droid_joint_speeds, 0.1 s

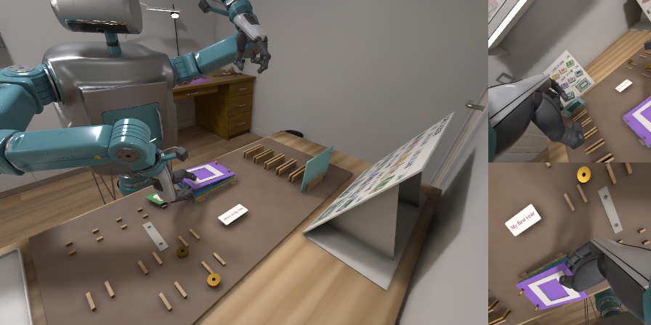R joints 94 29 -79 84 103 -77 128, 548 -20 863, -24 88 -41, 9 -40 -91, 12, tips 15 33 124, 21 61 125, 4 60 126. L joints 133 44 -78 100 85 -96 57, 546 198 1132, 1 -2 -100, -100 -1 -1, 35, tips 16 -12 111, 16 -81 112, 6 -44 74. Torso joints 176. Base. Camera 987 -276 1230, -59 62 -52, 71 70 4

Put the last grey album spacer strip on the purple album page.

[0.09, 0.04, -0.05, 0.02, -0.05, -0.18, 0.05, 0.88, 0.000, 0.000, 0.000, 0.000, 0.000, 0.000, 0.000, 0.000, 0.000, 0.00, 0.00, 0.00, 0.00, 0.00, 0.00, 0.00, 0.64, 0.000, 0.000, 0.000, 0.000, 0.000, 0.000, 0.000, 0.000, 0.000, 0.000, 0.000, 0.000, 0.00]
